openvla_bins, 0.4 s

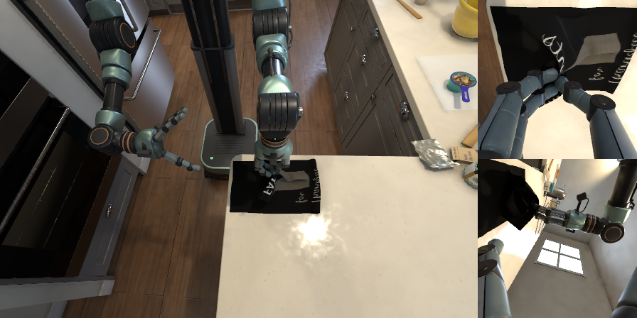R -123 -30 568, 100 8 -5, 3 -73 -68, 126, tips 0 -78 144, 12 104 128, -12 103 128. L 90 30 600, 8 50 86, 99 2 -11, 0, tips 0 5 146, 12 -7 147, -12 -6 148. Camera 1586, -9 -47 -88

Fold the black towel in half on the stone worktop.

128 128 128 128 128 128 255 128 128 128 128 128 128 128 128 128 147 121 110 128 128 128 0 128 128 128 128 128 128 128 128 128
